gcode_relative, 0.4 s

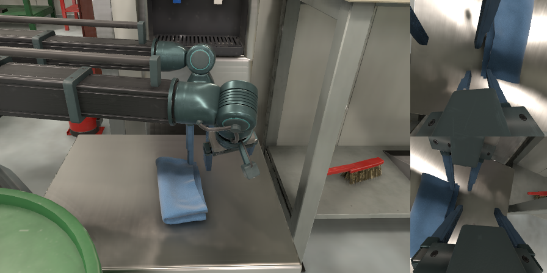R 532 -618 488, 42 36 -84, 81 -56 16, 76. L 532 -534 455, -16 -15 -98, -89 46 7, 35. Camera 56 -971 909, 64 57 -52, 68 -74 3

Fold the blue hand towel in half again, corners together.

T2 G91 G1 X-1.2 Y-0.5 Z-2.2 A1.9 B-1.2 C-0.5 S34.9
